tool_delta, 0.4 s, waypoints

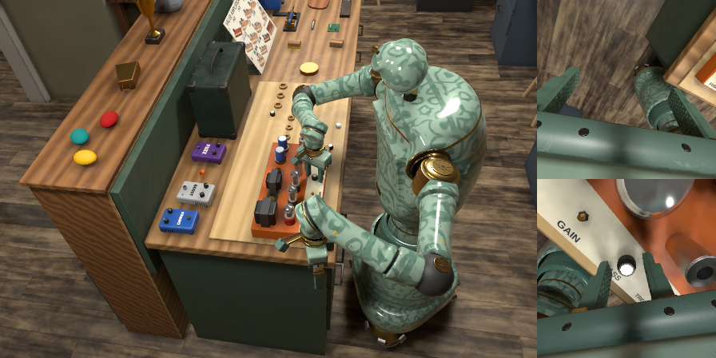R 64 1192 1115, 0 100 0, -80 0 60, 40. L 35 1036 654, 0 100 0, -9 0 100, 110. Base. Camera 2079, -6 73 68, 100 8 0

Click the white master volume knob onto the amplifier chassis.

R490485467500500500503 L500500500
